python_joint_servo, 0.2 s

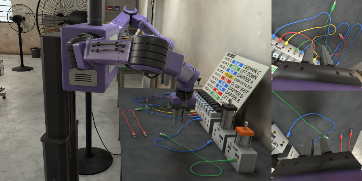R joints 103 44 63 115 -63 -71 -12, 430 -106 118, -3 19 -98, -99 -14 0, 23. L joints 161 63 7 134 -63 -74 108, 377 309 164, 6 4 -100, -61 80 0, 23. Torso joints 833. Base. Camera 305 -1079 541, -6 95 -30, 100 8 5
right.servo_j([1.801, 0.767, 1.097, 2.009, -1.096, -1.235, -0.215])
right.gripper.move(0.023)
left.servo_j([2.818, 1.102, 0.127, 2.337, -1.101, -1.298, 1.877])
left.gripper.move(0.023)
torso.move(0.833)
base.move(0.000, 0.000, 0.000)

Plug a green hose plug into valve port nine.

right.servo_j([1.763, 0.705, 1.111, 1.999, -1.105, -1.246, -0.312])
left.servo_j([2.831, 1.101, 0.125, 2.337, -1.089, -1.305, 1.875])
torso.move(0.830)
